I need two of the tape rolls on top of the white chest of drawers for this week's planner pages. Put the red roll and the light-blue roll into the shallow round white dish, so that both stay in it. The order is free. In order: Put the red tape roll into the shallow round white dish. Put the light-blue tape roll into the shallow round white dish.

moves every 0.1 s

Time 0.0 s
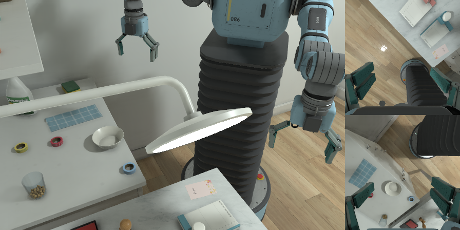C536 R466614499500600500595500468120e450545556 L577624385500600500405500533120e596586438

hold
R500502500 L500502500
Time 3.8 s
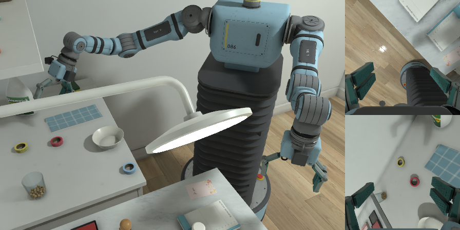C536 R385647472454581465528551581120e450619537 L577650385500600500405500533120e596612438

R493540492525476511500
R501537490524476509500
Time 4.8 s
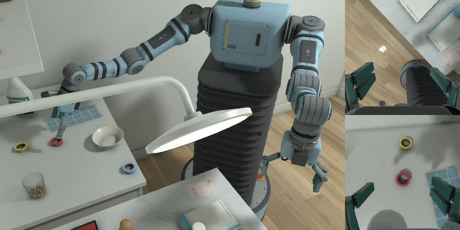C536 R390670464459590485465500594120e458625513 L577650385500600500405500533120e596612438

hold
hold
hold
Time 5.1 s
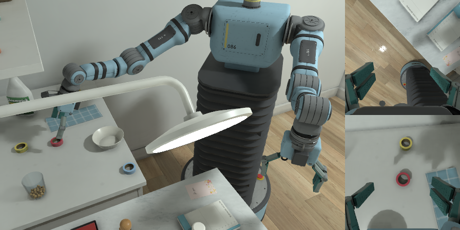C536 R390670464459590485465500594120e458625513 L577650385500600500405500533120e596612438

R496506500500500500460
R492512499500500500460
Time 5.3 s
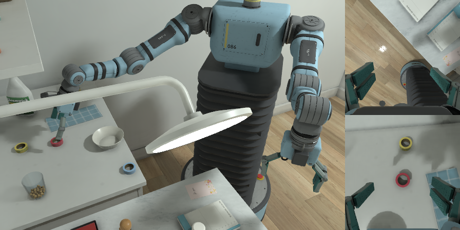C536 R389671464460590485465500594120e458624512 L577650385500600500405500533120e596612438

R492518499500500501460
R493520499
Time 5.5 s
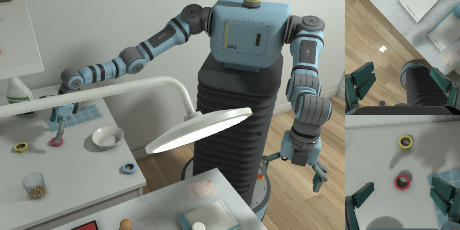C536 R388676464459590485465500594120e459623510 L577650385500600500405500533120e596612438

R496519500
R499514500500501500460
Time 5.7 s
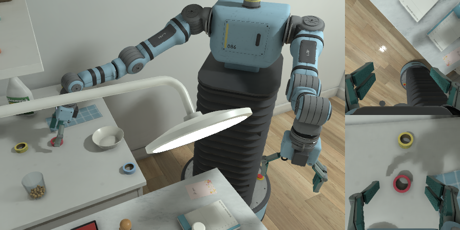C536 R387679464459590485465500594093e459621508 L577650385500600500405500533120e596612438

R500508500500501500469
R500504500
